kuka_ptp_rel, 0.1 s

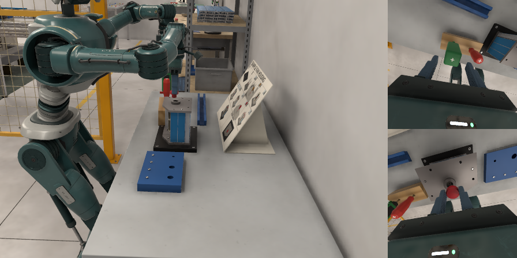R joints 92 16 -82 101 -86 99 85, 400 -5 1009, 0 0 -100, 0 -100 0, 30. L joints 125 69 -108 125 -72 95 61, 345 277 1052, 0 0 -100, 9 -100 0, 66. Torso joints 383. Base. Camera 474 -1289 1390, 0 92 -39, 100 1 4

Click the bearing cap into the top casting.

R: PTP_REL {A1 -0.37, A2 -0.37, A3 -0.38, A4 -0.32, A5 -0.48, A6 -0.36, A7 -0.02}
R: GRIP(0.9)
L: PTP_REL {A1 -0.03, A2 0.11, A3 -0.03, A4 -0.02, A5 -0.05, A6 -0.01, A7 -0.12}
